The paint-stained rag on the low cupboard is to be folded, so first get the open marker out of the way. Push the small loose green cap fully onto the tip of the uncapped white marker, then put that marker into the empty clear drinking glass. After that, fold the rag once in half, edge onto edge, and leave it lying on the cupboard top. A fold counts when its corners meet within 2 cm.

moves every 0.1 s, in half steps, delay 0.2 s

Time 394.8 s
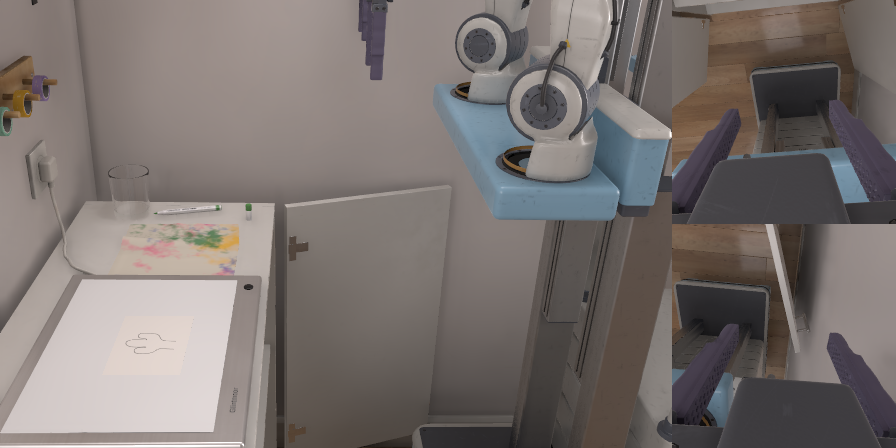C525 R516577632500600500496500600080e572487593 L515571533500600500496500600080e578487500

hold
R489502502 L494502507502504500500
R470504506500498500494 L484506517504508501495
R441510510500496502500 L466514536506516501500
R413518515500494502495 L450522553508524502496
R391528514501492504500 L437532567511532504500
R375536511501492504496 L426540579513538505496
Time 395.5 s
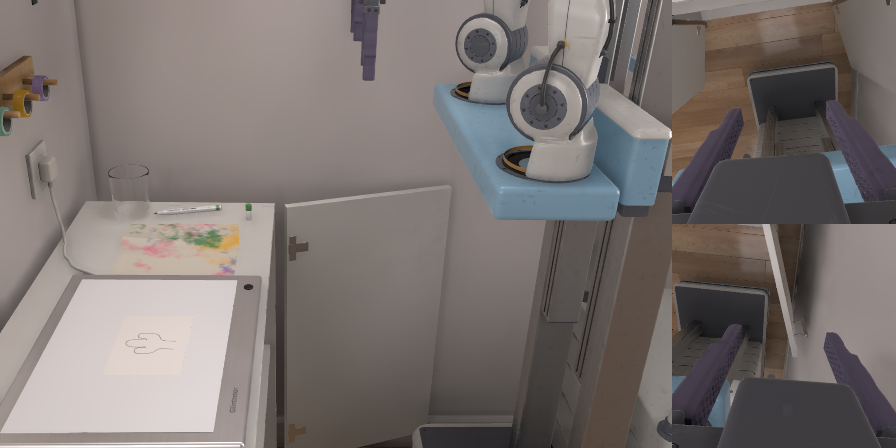C525 R510578633500600500495500600069e569487595 L512572537500600502502498600071e575487501

R368544505501492504500 L423548586515540507500
R367552499499492506496 L420554589514542509496
R369560491499492506500 L422560590514542509500
R373564484499492506495 L422564588514540511496
R376570476501492504500 L425568586514540511500
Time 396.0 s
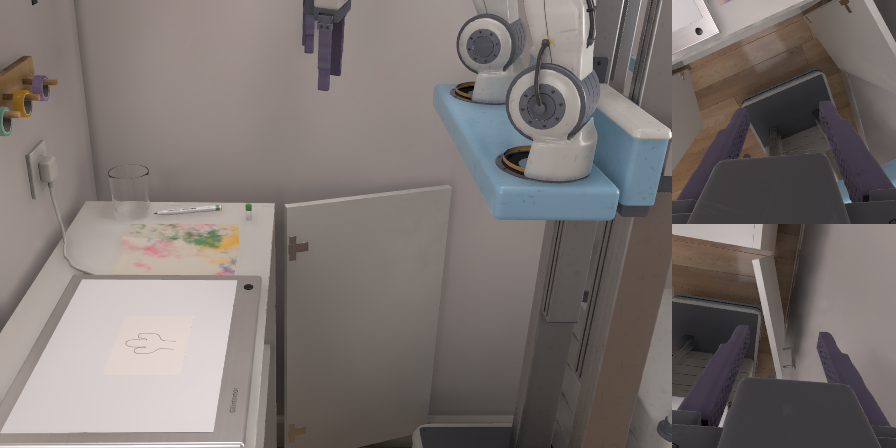C525 R485586635498600500490500599061e549491605 L497581553498599511529490595063e559489511

R381574471501492506496 L427572585514538513496
R387580464501492506500 L429576583513538515500
R392584459499492506496 L432582580511536515496
R398588452499492504500 L435586578511536517500
R402592449499492504496 L437592575509536516495
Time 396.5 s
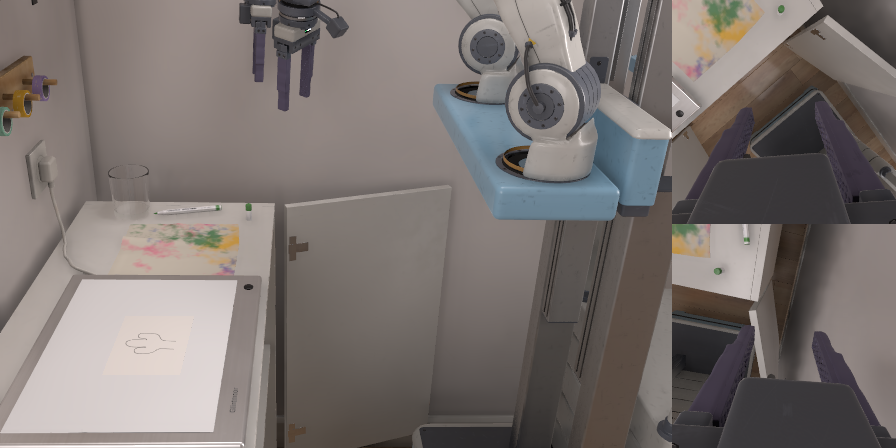C525 R460601630495600500484499599048e527502609 L482596571495598521555485582051e542498522

R410594444499492504500 L441596569508536518500
R415598439499492506496 L443600566506534520496
R422600435499492506500 L448602563506534520500
R428604432499492506496 L451606559506532522496
R436608434 L456610554504530519500
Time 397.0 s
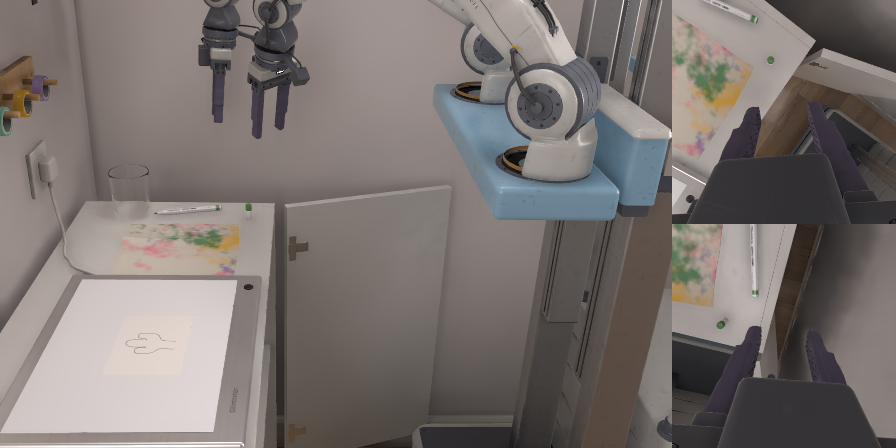C525 R440621619493600499478500598040e509519607 L469615586490595528575489565042e527511533

R440612436499494504497 L462616547502528519497
R446614444 L469614539501522516500
R453614453498496502500 L477612530501516513500
R464600468 L485596521
R474582480500498502500 L491578514501504504500
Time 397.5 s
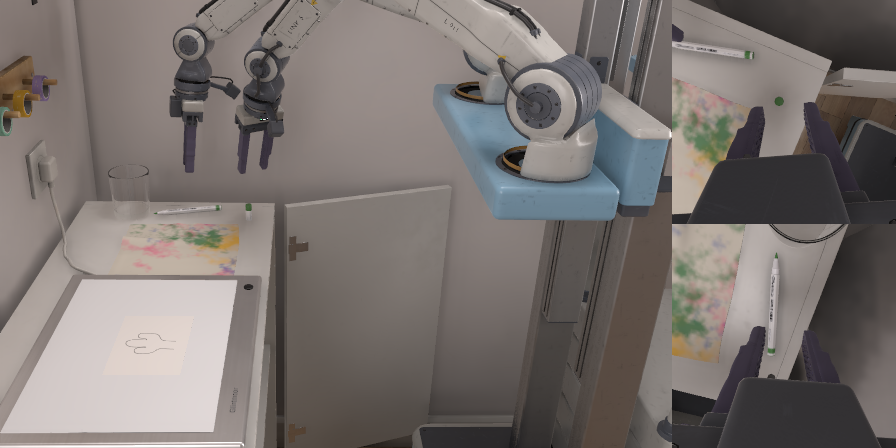C525 R427643606491600498474500597033e496538601 L461638596484593533588498548035e517529543

R484556490 L496550507
L499526504
R496512499500500502500 L500510500
hold
hold
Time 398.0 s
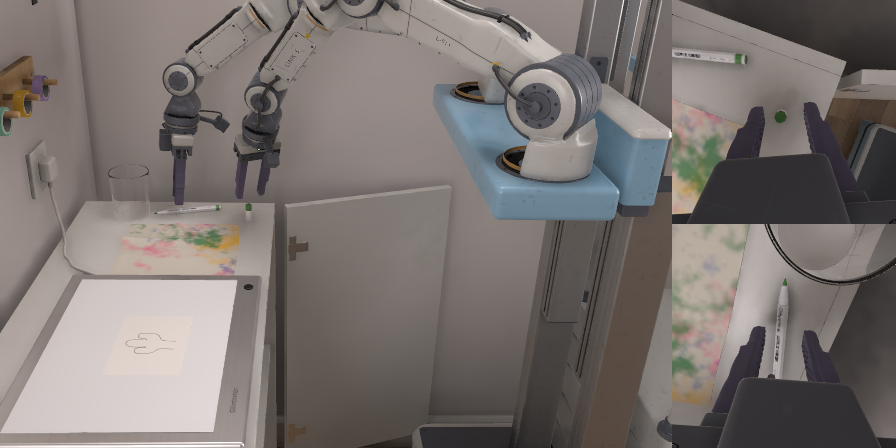C525 R423657602490599497473500596033e491554599 L460651599483593534589500546035e513540546

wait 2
R500504498 L498504498
R498508498 L499508496
R499512496 L497512495
R496514497 L497514495
R496512497 L497514495
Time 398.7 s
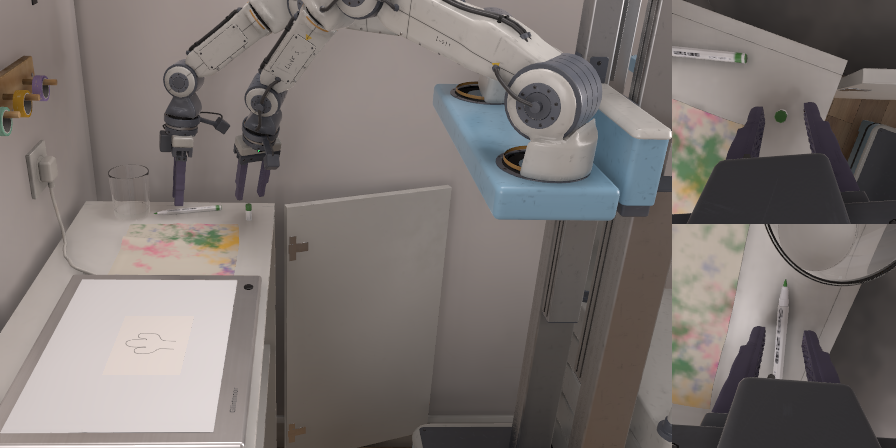C525 R423658602490599497473500596033e491556599 L460652598483593534589500546035e513541546

R496514497 L499514494
R498514498 L499514496
R500514498 L500514498
R500512500 L500514500
R500514500 L500514500
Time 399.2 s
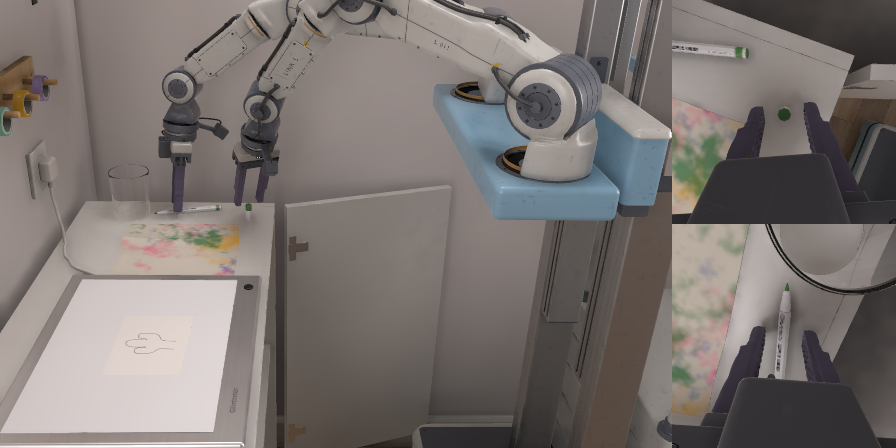C525 R422661602490599497473500596033e491558599 L459655597483593534589500546035e512543546

R500514500 L500512500
R500514500 L500512500
R500514500
R500512500
R500514500 L500500500
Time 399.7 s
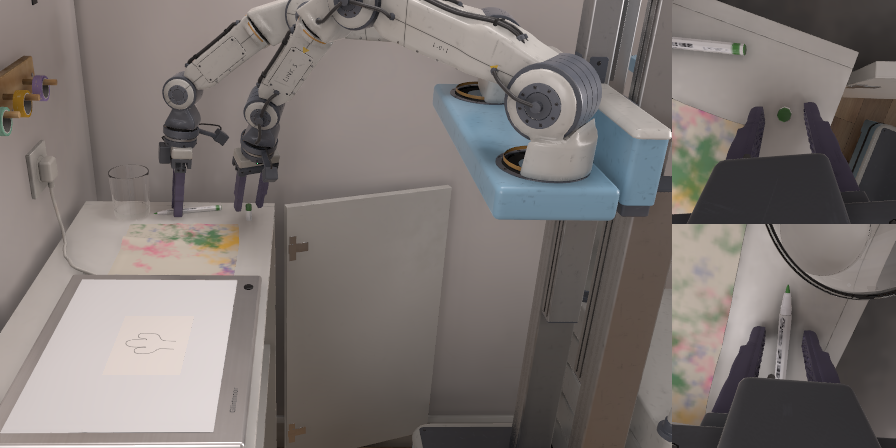C525 R422664602490599497473500596033e490560599 L459658597483593534589500546035e511545547

R500500500
hold
hold
hold
hold
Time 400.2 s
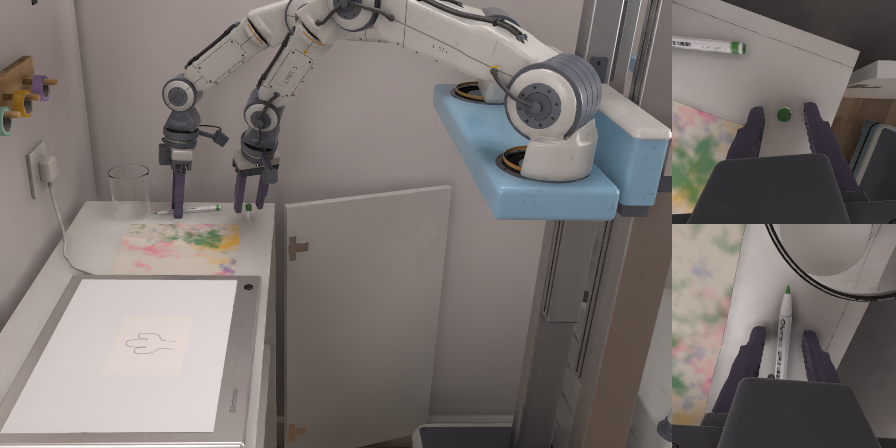C525 R422664602490599497473500596033e490561599 L459658597483593534589500546035e511546547

hold
R500498500500500500493 L500506502500500500494
L499514504500500500489
L499520506
L499520506
L499514504
hold
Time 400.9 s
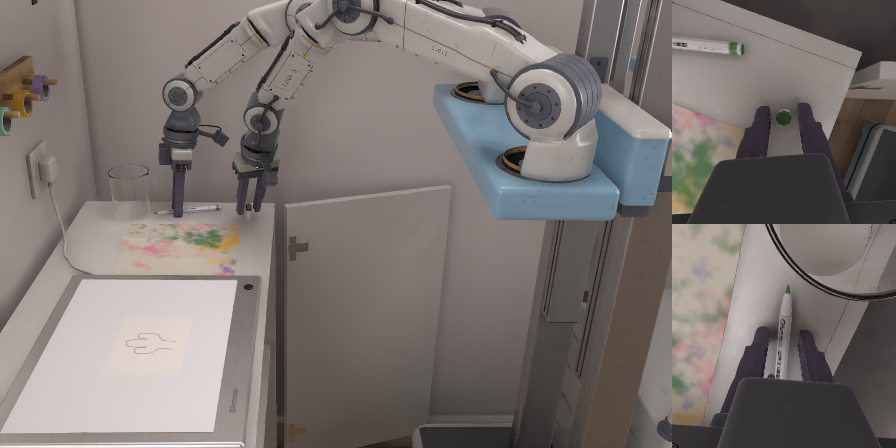C525 R422664602490599497473500596026e490561599 L459660598483593534589500546024e511547547

hold
R500500500500500500492 L500500500500500500496
hold
hold
hold
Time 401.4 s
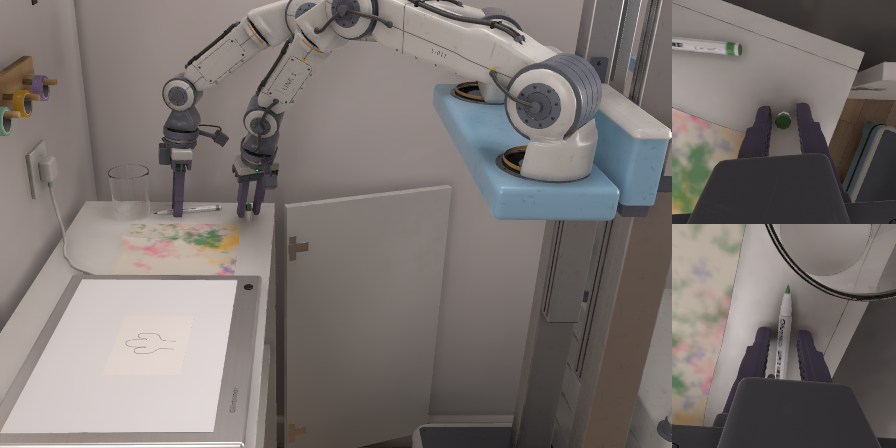C525 R422664602490599497473500596018e490561599 L459661598483593534589500546020e511549548

R500500500500500500482 L500500500500500500480
hold
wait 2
R502496500 L500498500
R504482501 L500488500
R505462507502500502500 L498472500
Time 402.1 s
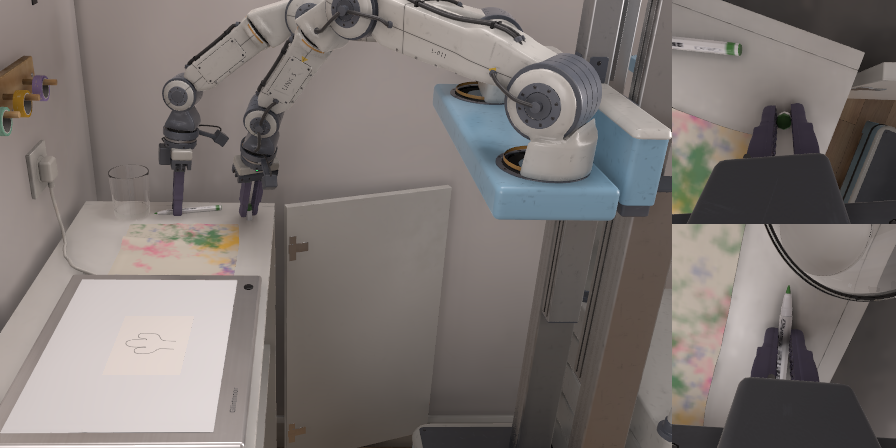C525 R422664602490599497473500596009e490561599 L459661598483593534589500546012e511549548

R504442527507498508500 L496452499500498498500
R503432552515498515500 L491436496503496496500
R495440574521494525500 L481428492506490489500
R489454583524492532500 L470426488510484484500
R483466580523486536500 L461432484515480479500
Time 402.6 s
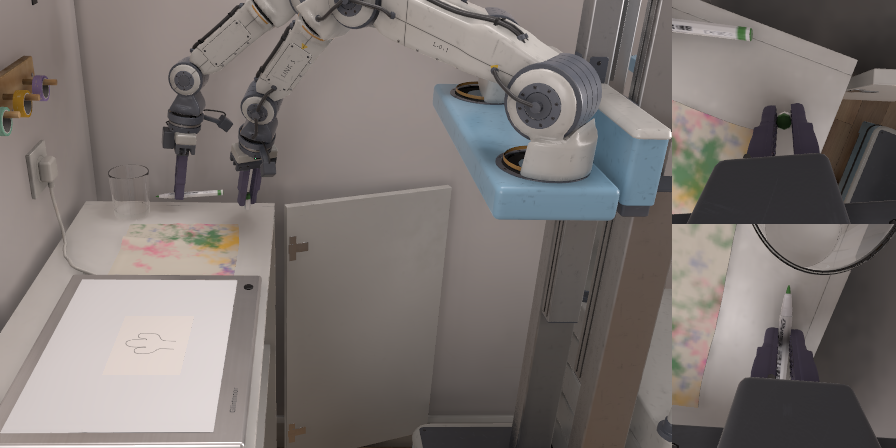C525 R423655607485599502472494596009e492552600 L458654598483592534588498547012e511544546

R484466568521482537500 L455440482517478477500
R487462550517478538500 L453444482521478476500
R491460533512474539500 L453444482523480476500
R500458510506472538500 L455440480525482477500
R506454491500470537500 L455434478525482477500
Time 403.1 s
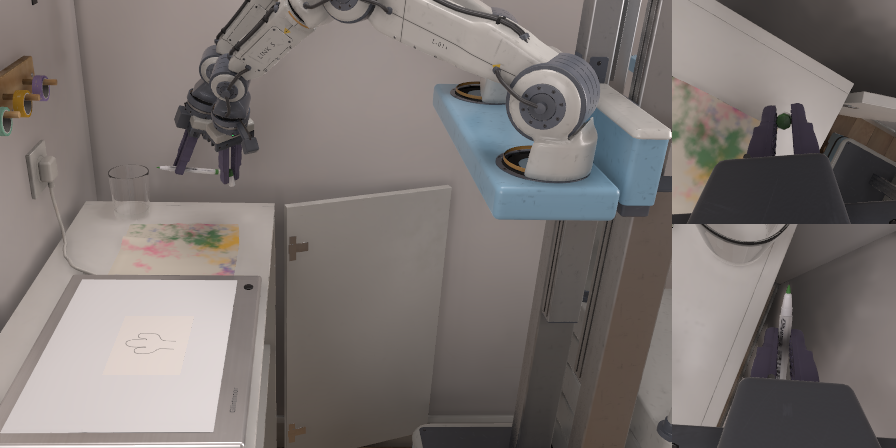C525 R420647621459590513466472590009e497538605 L450640595492590542579480558012e508541539

R516452471493468535500 L456428474527484477500
R526452454487466532500 L455422472529486479500
R537452438482464529500 L456414468531488480500
R546450428478464526500 L458408467530490482500
R556448420475464523500 L463406464530492482500
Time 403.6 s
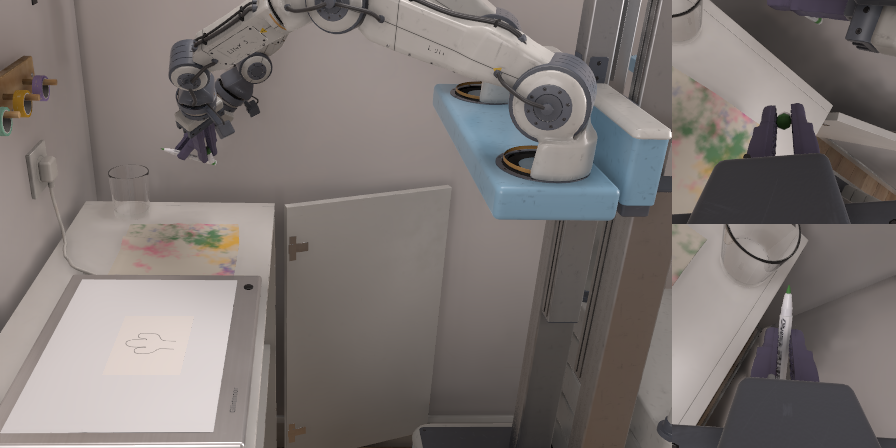C525 R422638618436577500456464582009e502529609 L440626590500581558567457561012e503543530

R563446415473466521500 L467406462532494484500
R567446416470468518500 L476420466529496488500
R566448420470470514500 L486440477527498489500
R559456435473476511500 L499472496
R546466448480482508500 L508498510511500496500
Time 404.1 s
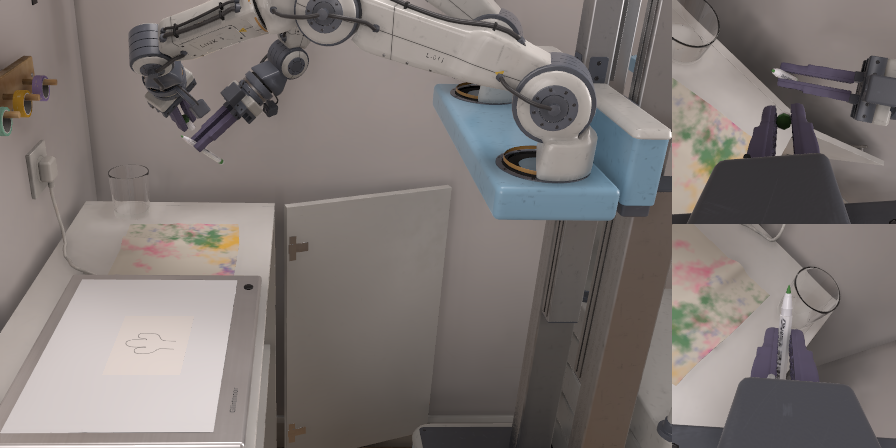C525 R434627601428563471442470576009e509520611 L433608583505567574558438553012e499545520

R529478469487490505500 L510510512504500499500
R513488484493494503500
hold
L500500500
hold
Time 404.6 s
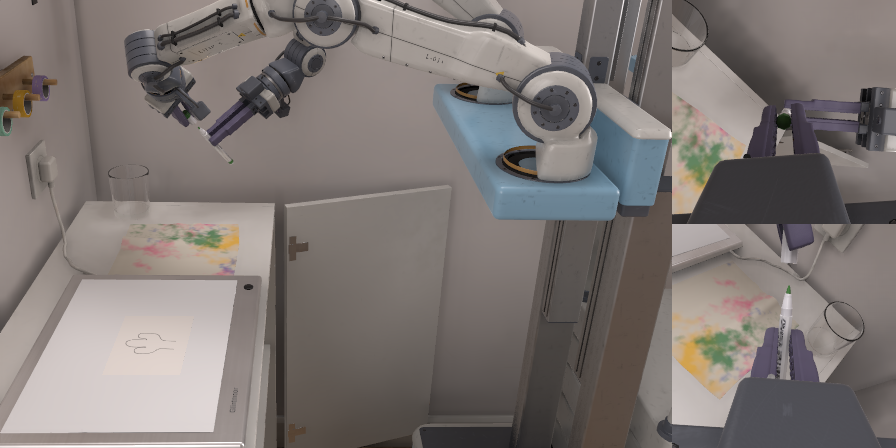C525 R441621593429556457436475573009e512517613 L434607584507562578556433548012e498546518

hold
L501504504
L505508507
L507514514
L511518515
L511520517
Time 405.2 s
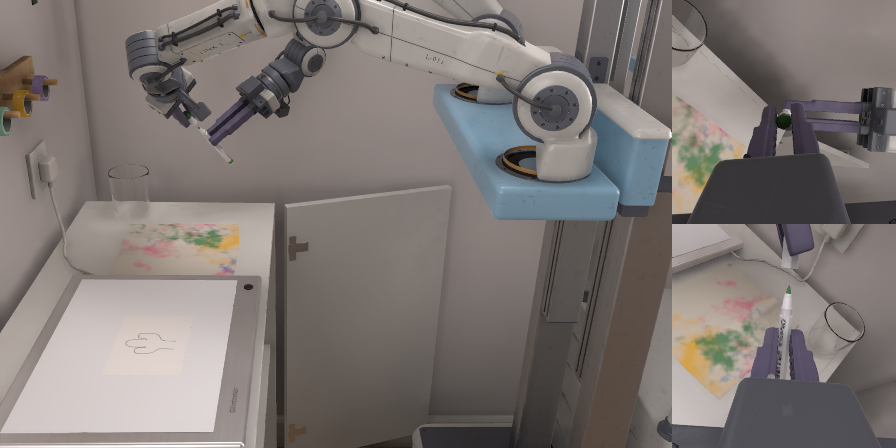C525 R441621593429556456436475573009e512517613 L435608584507562578556433549012e498546519

L513522517
L511520517
L511520517
L509518516
L509518514
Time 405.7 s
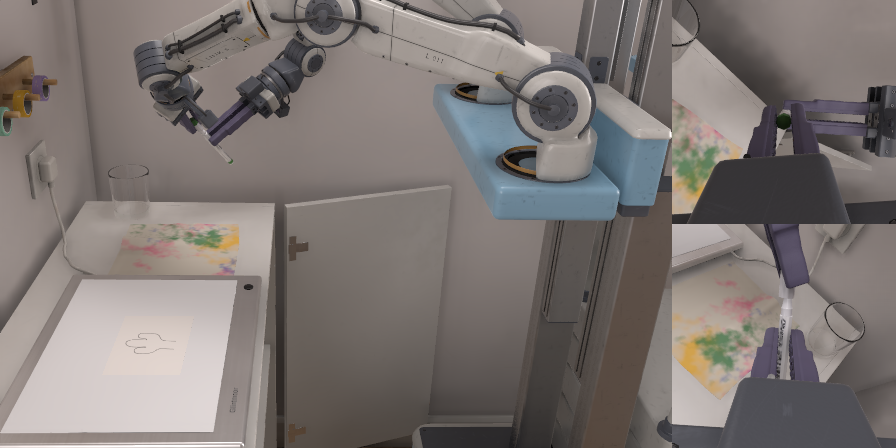C525 R441621593429556456436475573009e512517613 L437612588507562578556433549012e499546521

L509520514
R500500500 L511520517
L513522517
L514524519
L513522517
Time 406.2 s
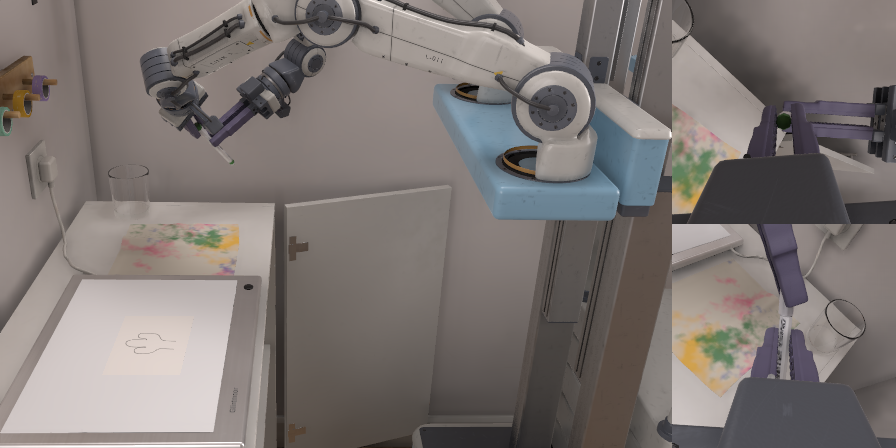C525 R442622594430557457436476573009e512517613 L438615590506562578556433549012e499546522

hold
L507508506
L500498498
L498490491
L494486489
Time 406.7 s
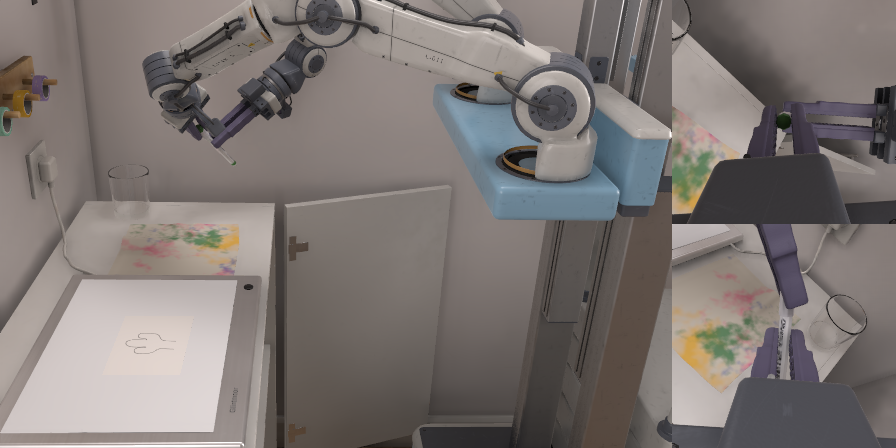C525 R442623594430557458436476573009e512517613 L439616591506562578556433549012e499547523

L496488491
hold
hold
hold
L499496496500500500520
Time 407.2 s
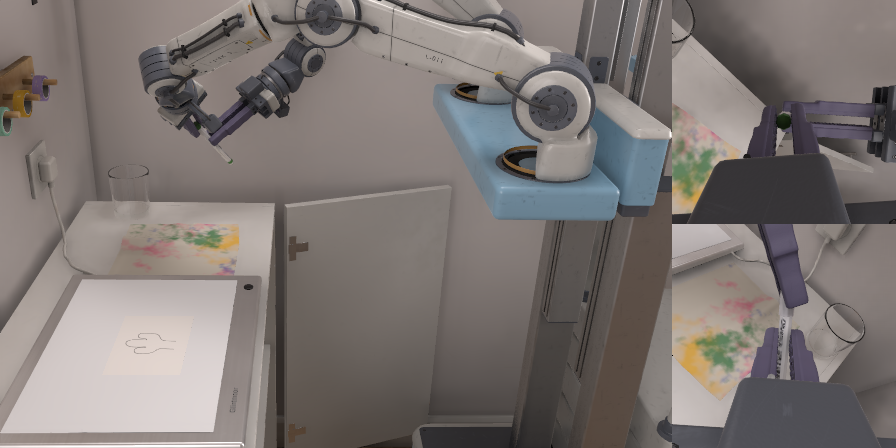C525 R441621593429555456436475572009e512517613 L438614589506562578556433549012e499546522

hold
hold
hold
L498496498
L492484490
L486474477
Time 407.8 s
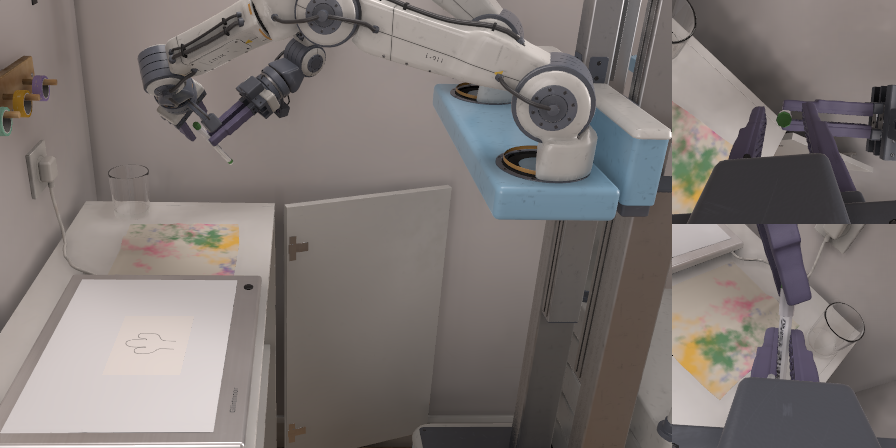C525 R441621593429556456436475573009e512517613 L438614589506562578556433549032e499546522

L484474460493496494500
R498500502 L487486444484490488500
R481498504498506502500 L500512443473484482500
R459496510493512503500 L511538447468480479500
R427492515489520506500 L522558452464478478500
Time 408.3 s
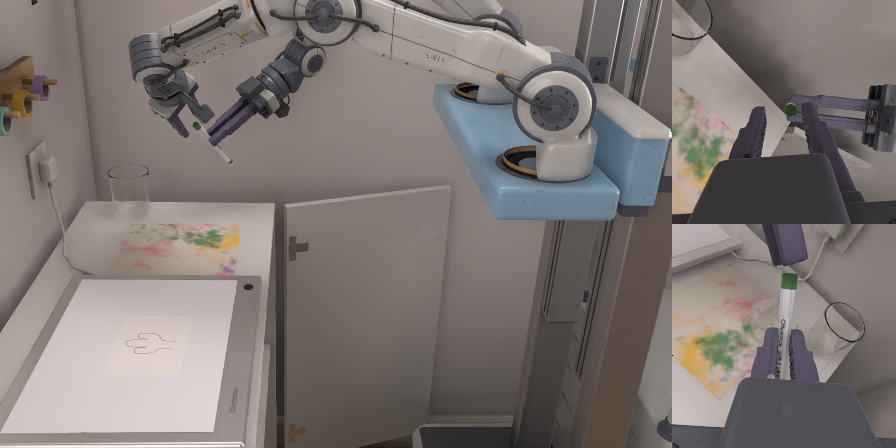C525 R441621593429556456436475573009e512517613 L435610582507566575552434554032e499545519

R400488520482526508500 L527564450462478478497
R381484522477532512500 L530564447461478480500
R371480522473534513500 L530562445459476481500
R371476522468536514500 L531558441458476485500
R374472518468534516500 L532554437458476487500
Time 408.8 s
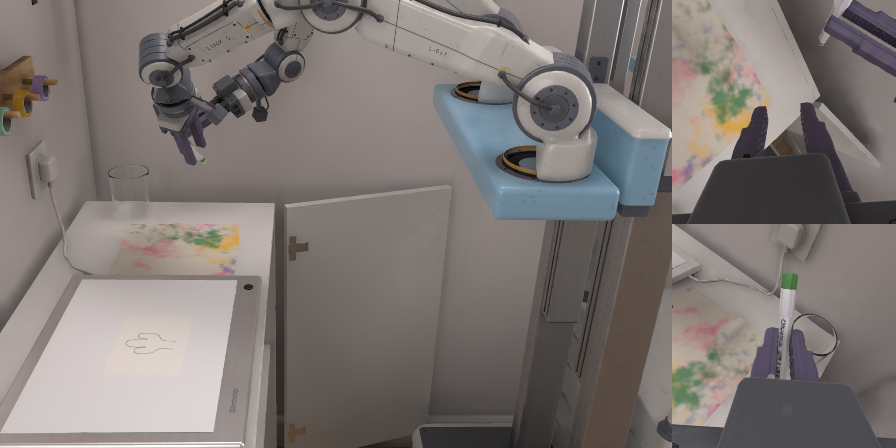C525 R424619597420548463449481584009e507522612 L440622571507582557532444576029e500541519

R381476512468530516500 L534552434459476489500
R389482505470526514500 L533548429459474491496
R408494499478518510500 L536544428458474495500
R428506493 L534540425458474497500
R457508493 L536536424457474501500
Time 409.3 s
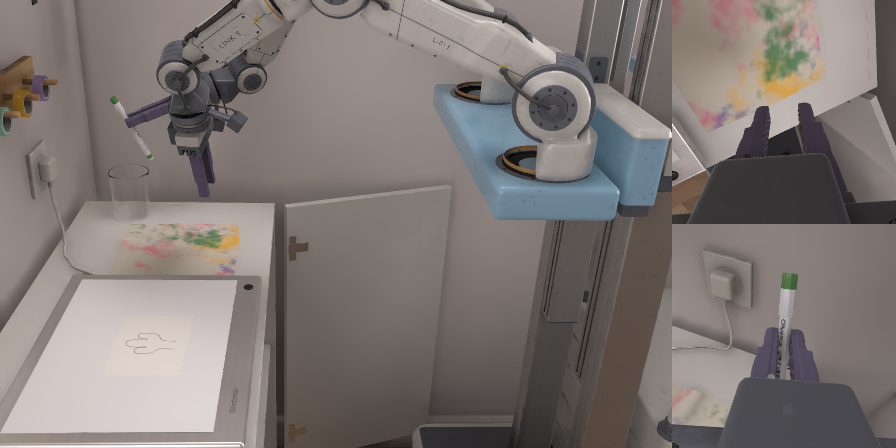C525 R399615599409532472470497595009e499534609 L446633558507594532513467593025e503536521

L534538423458476504497
L530554433464480505500
L524572446472484506500
L515578466483490505500
L510570482
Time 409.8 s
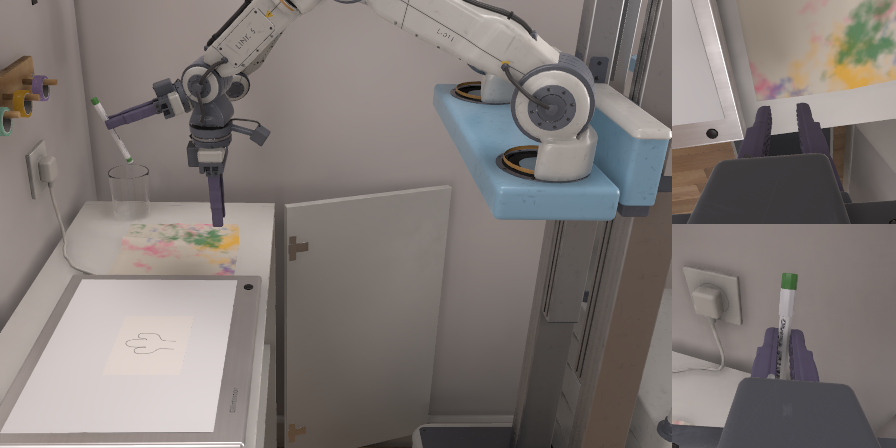C525 R391616599408530474473500596009e496541607 L453642543502600506497494600022e506531522

L506546493
hold
hold
hold
L500500500
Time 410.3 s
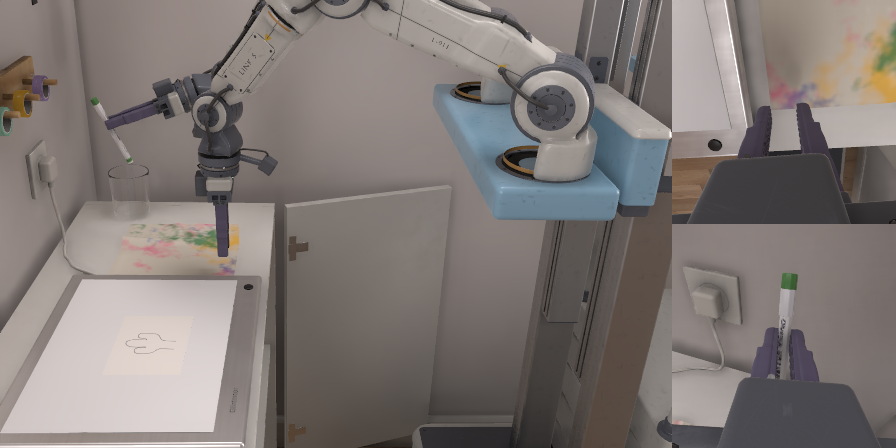C525 R391616599408530474472500596009e496541607 L455653540500600500493500600022e503537524

R500500500
R500506500
R502518500
R506536501
R509556504
R511572504
R511580504
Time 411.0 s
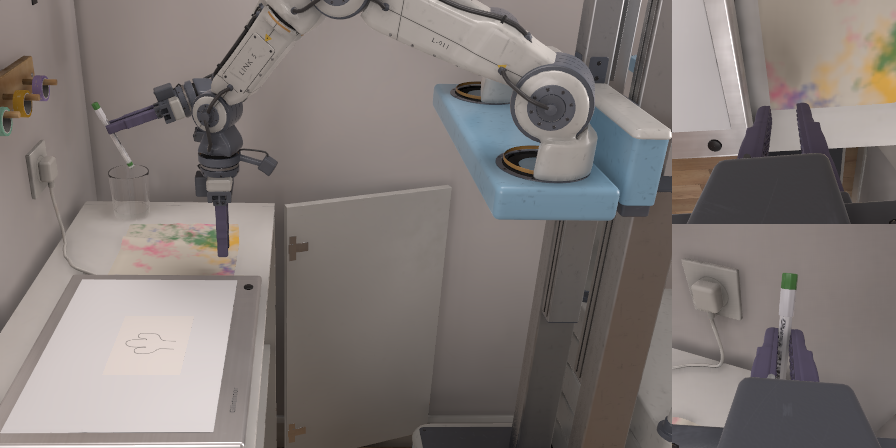C525 R392619599408530474472500596009e496542607 L455653540500600500493500600022e503537524

R512576502
R510564502
R508550502
R506538501
R506528501
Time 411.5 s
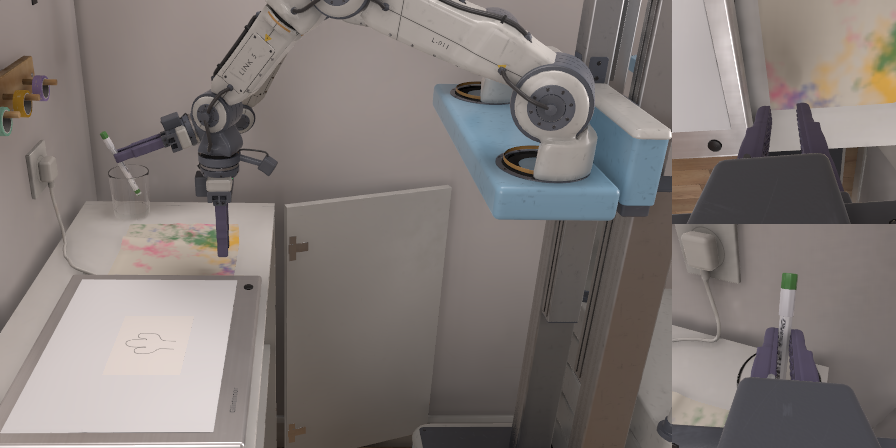C525 R394634599408530474472500596009e493553608 L455653540500600500493500600022e503537524

R504522501
R504518501
hold
R500504500500502500513
hold
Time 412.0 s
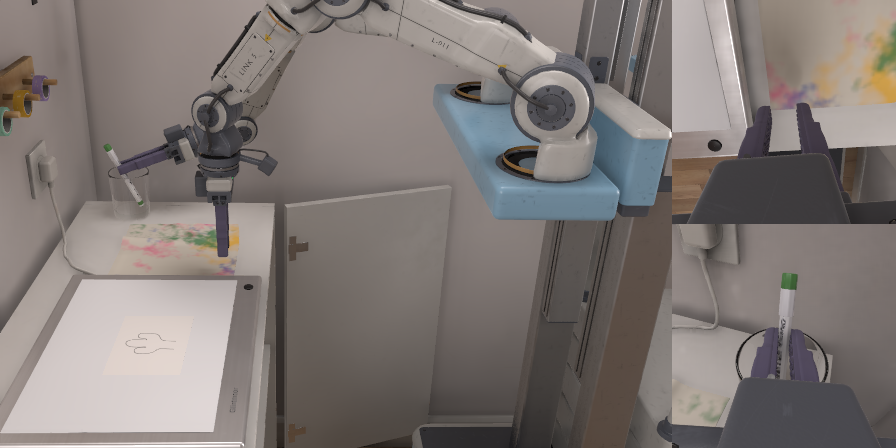C525 R395640600408530474472500596009e492558609 L454653540500600500493500600022e503537524

R500502500500500500500
hold
hold
hold
R513488505
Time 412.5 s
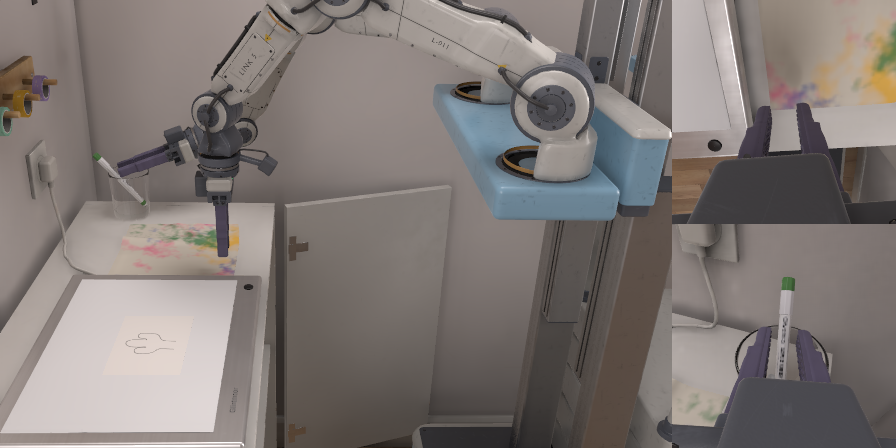C525 R395640600408530474473500596022e492559609 L454653540500600500493500600022e503537524

R530474510
R553454519
R570442525500500498500
R580448527504504491500
R579466525510508482500
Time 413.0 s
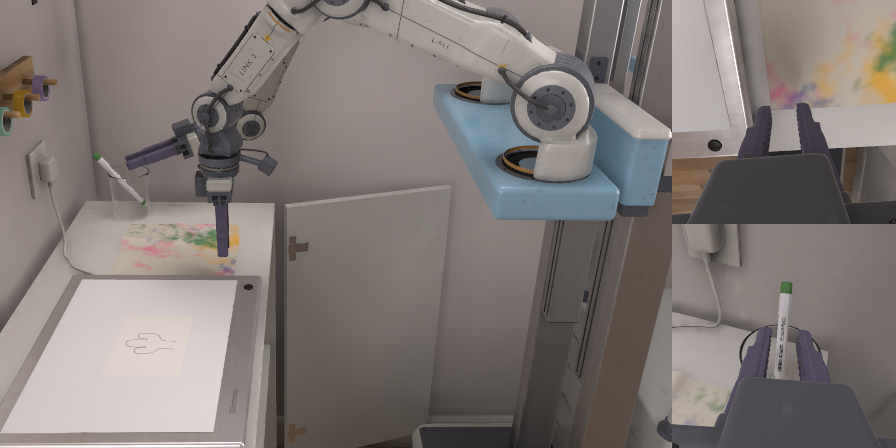C525 R400636602408530474473500596022e493554610 L455653540500600500493500600022e503537524

R555498520514512472500
R531528517518514465500
R516546512517514459500
R515550507517514457500
R520546502515514456500
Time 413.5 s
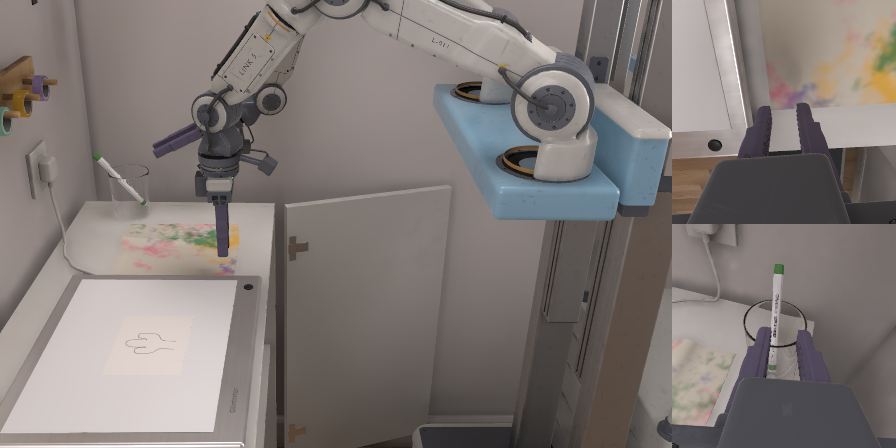C525 R412633606413546483479496598022e498538611 L454653540500600500493500600022e503537524

R527544498513514456500
R536540493512514453500
R543536489510514453500
R551530482508512453500
R556522477506512452500
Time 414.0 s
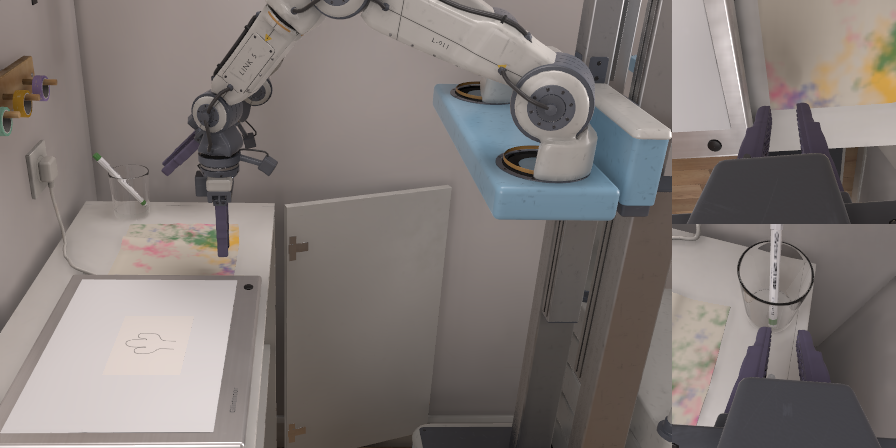C525 R417643606431572497487492599022e499534604 L455653540500600500493500600022e503537524

R563518470504510452500
R569512463502510451500
R576504457500508453500
R580498451498506453500
R585492444496504452500
